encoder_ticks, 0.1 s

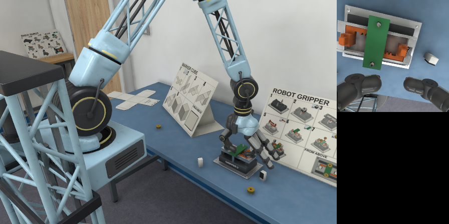R joints 16 38 -15 124 25 21 36, 523 -260 98, 1 -1 -100, 3 -100 1, 32, tips 0 -29 158, 30 124 158, 0 26 160, -30 124 157. Torso joints 580. Base. Camera -289 -628 717, 67 60 -44, 64 -77 -6
2234,2477,1878,3456,2333,2282,2462,32,0,-29,158,30,124,158,0,26,160,-30,124,157,580,0,0,2048

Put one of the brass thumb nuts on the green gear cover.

2327,2486,1918,3458,2288,2265,2335,32,0,-29,158,30,124,158,0,26,160,-30,124,157,580,0,0,2048
